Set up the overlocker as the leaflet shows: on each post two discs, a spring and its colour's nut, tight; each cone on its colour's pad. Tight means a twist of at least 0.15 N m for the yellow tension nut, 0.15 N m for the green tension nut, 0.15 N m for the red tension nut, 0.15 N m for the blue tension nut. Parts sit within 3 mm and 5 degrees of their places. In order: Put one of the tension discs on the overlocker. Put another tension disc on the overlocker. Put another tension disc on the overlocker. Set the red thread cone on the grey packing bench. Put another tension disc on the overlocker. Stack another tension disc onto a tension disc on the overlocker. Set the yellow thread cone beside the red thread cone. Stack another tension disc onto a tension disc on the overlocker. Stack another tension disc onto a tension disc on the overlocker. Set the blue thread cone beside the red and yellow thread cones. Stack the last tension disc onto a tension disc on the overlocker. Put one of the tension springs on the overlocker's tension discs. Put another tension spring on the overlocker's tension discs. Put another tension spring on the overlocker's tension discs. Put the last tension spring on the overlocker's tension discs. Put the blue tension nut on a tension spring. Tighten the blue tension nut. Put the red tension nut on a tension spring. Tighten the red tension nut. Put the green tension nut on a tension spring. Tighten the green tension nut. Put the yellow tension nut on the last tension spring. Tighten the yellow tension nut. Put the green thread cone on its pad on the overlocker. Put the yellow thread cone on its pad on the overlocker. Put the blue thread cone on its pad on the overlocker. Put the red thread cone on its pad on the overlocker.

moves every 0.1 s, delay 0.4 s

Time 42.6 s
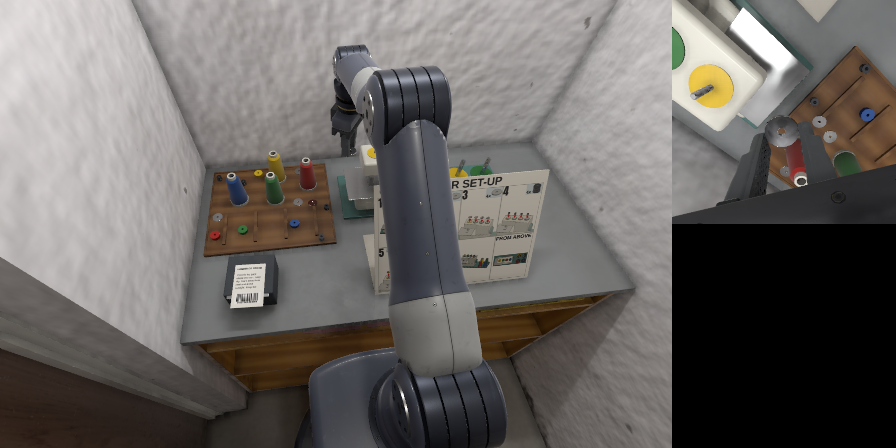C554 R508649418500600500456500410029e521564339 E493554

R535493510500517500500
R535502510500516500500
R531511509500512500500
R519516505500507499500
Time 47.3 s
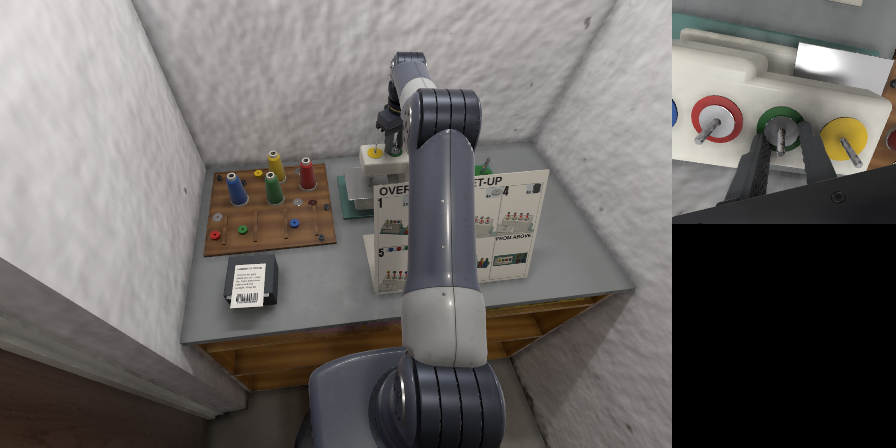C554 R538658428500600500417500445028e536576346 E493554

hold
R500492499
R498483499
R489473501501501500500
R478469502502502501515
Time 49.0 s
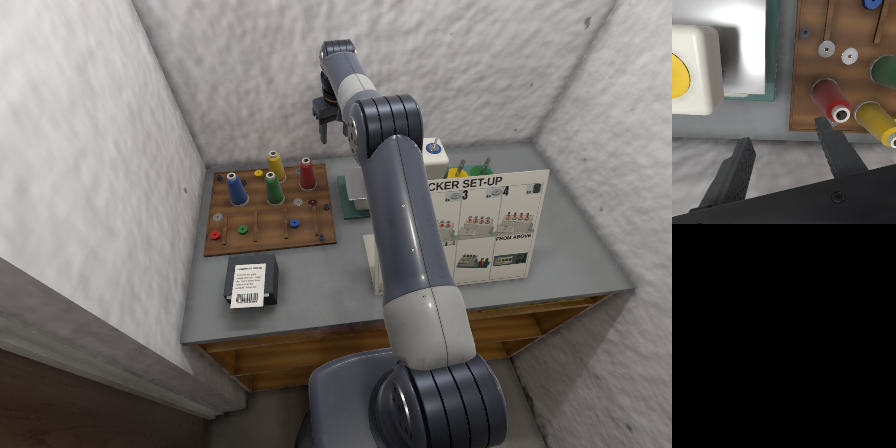C554 R494653432496600508411500455057e516578346 E493554

R485524501
R494516499
R500508499
hold
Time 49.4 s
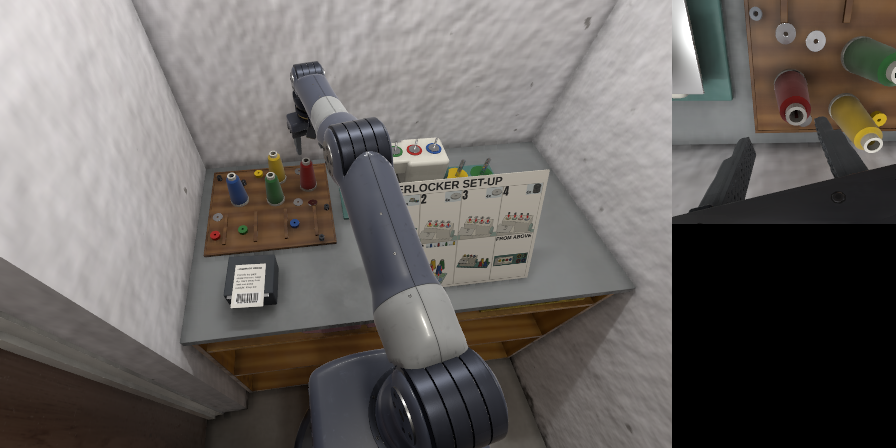C554 R478666434495599512409500459057e507590348 E493554

hold
hold
hold
hold
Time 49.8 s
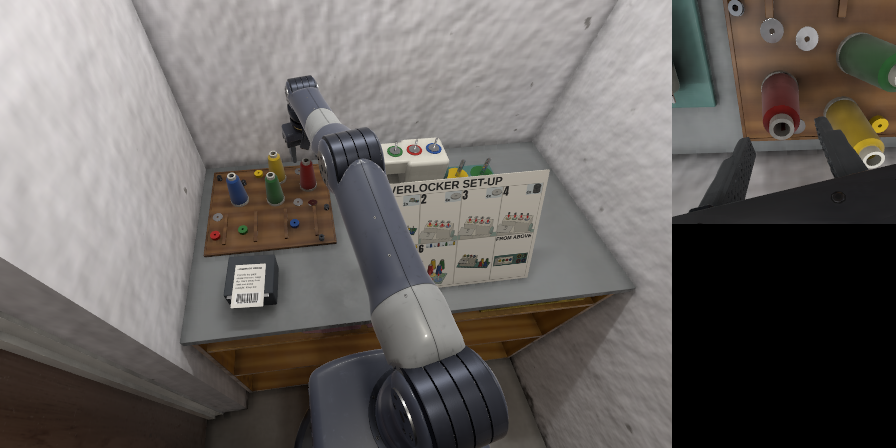C554 R475672434495599513408500460057e505595349 E493554

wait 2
R502508499
R502517499
R502525499
R501526499
R501522499
R500515500
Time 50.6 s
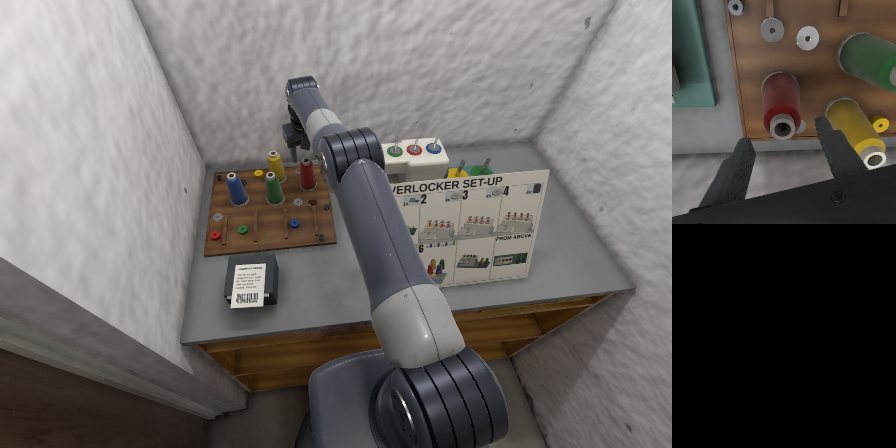C554 R475673435495599513408500460057e505596349 E493554

R500507500
R501502499
hold
R501499499500500500460
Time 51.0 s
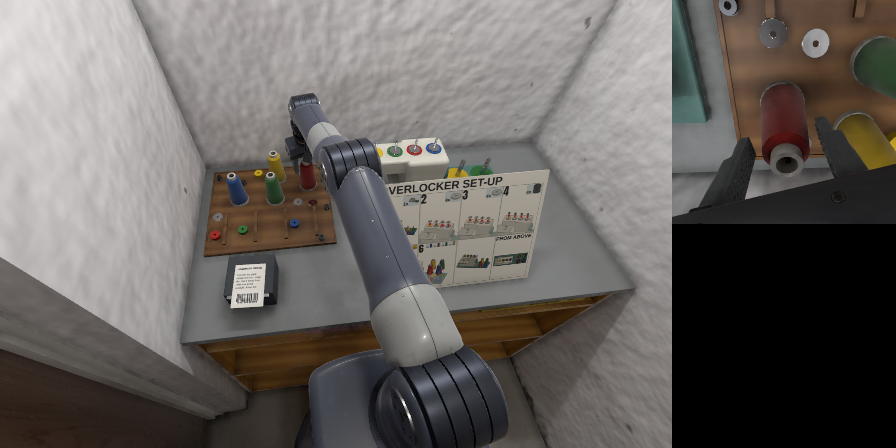C554 R475685434495599513408500460057e505602350 E493554

R501499499500500500460
R501499499500500500460
R501499499500500500460
R501499499500500501490
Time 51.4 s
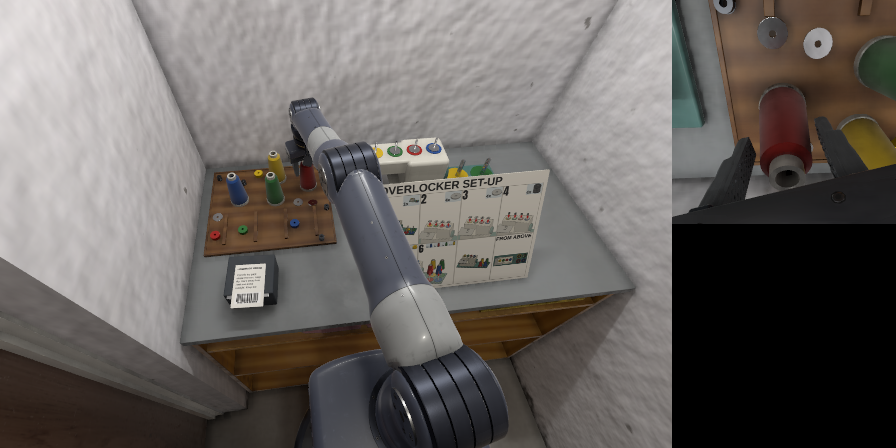C554 R475687435495599513408500460057e504604350 E493554

R501499499500500501490
R501499499500500500490
hold
hold
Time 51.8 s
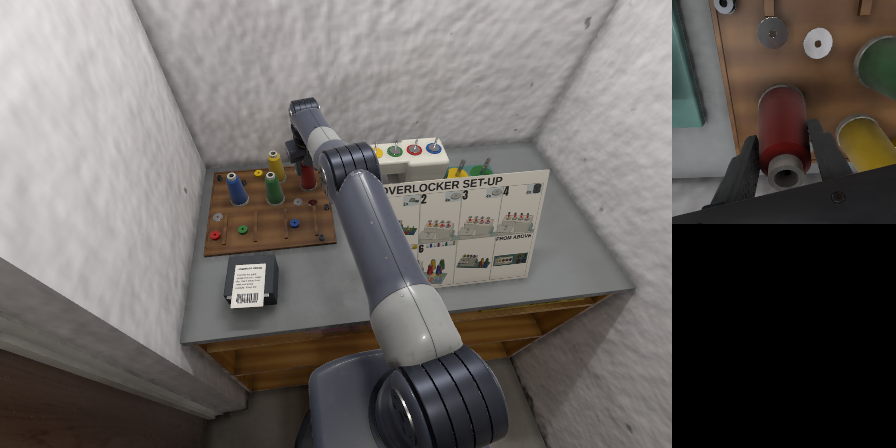C554 R475687435495599513408500460044e505604350 E493554

hold
hold
R501490499
R501481497
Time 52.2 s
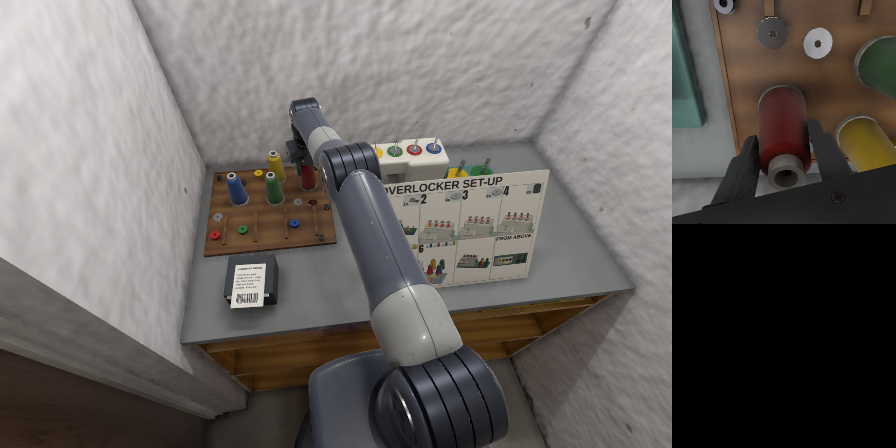C554 R475687435494599513408500460044e505604350 E493554

R504473487
R508471474
R512472463
R514476457
R514479454
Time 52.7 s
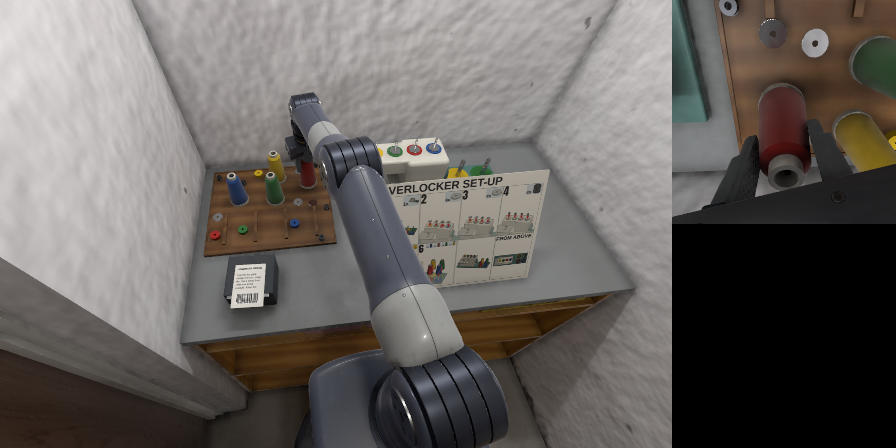C554 R475682434494599513408500460044e505601350 E493554

R513481453
R514483452
R516485452
R516487452
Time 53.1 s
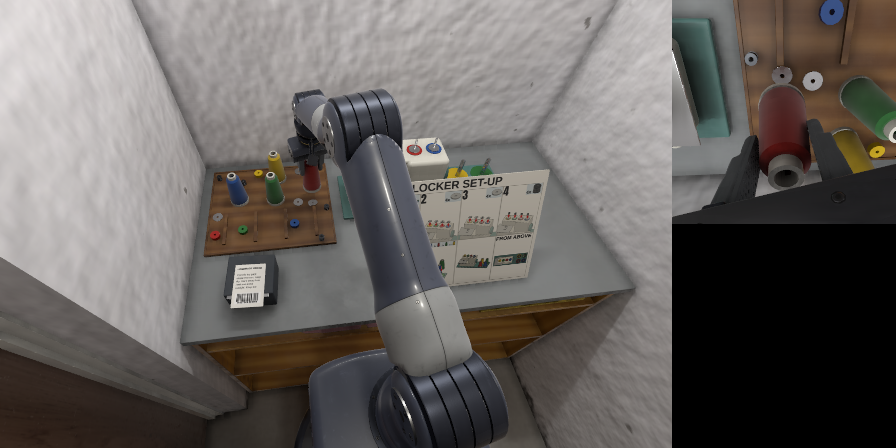C554 R480671418494599513408500460044e507574341 E493554

R515490452
R515494451
R515498450
R514505451
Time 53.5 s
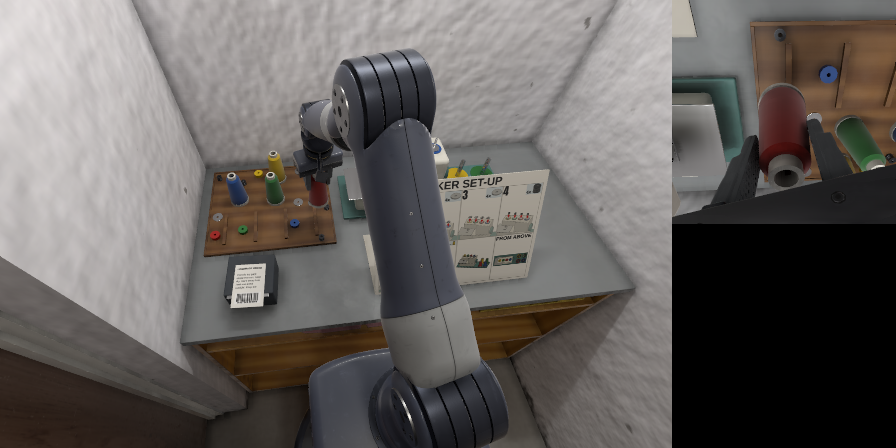C554 R487664397494599513408500460044e511554328 E493554

R513513452
R512524460
R510534470
R506539482
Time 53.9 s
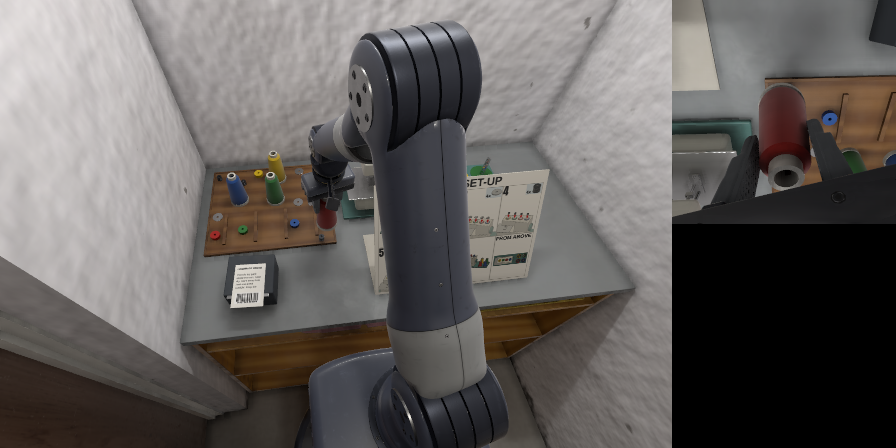C554 R493662376494599513408500460044e515542316 E493554

R503539492
R501530498
R500520500
R500509500
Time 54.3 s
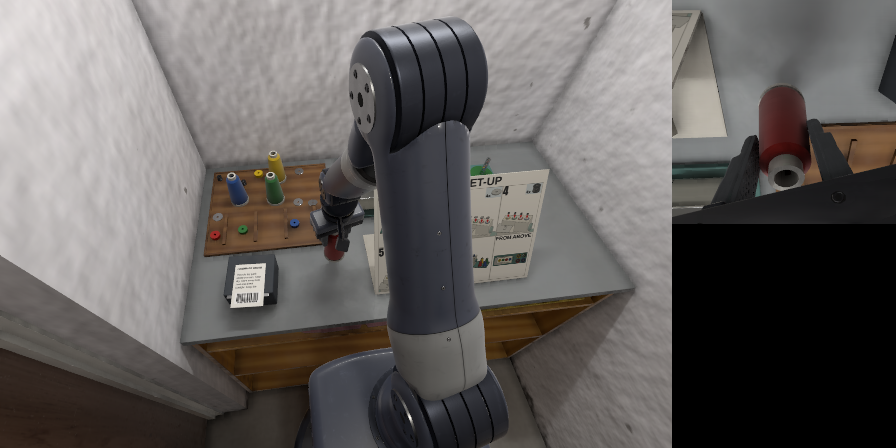C554 R498675360494599513408500460043e515541314 E493554

hold
hold
hold
R501500499
